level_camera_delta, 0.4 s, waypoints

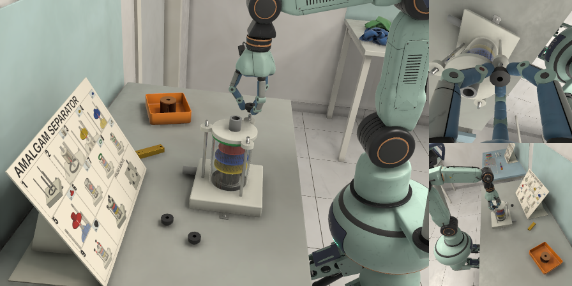R 125 457 976, 0 100 0, 98 -1 -19, 22, tips 0 -19 146, 16 9 146, -18 10 146. Base. Camera 685, 4 51 86, 100 -7 0

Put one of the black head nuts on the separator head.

R500503500500500500485t500511495i486494493m514491492 B500500500
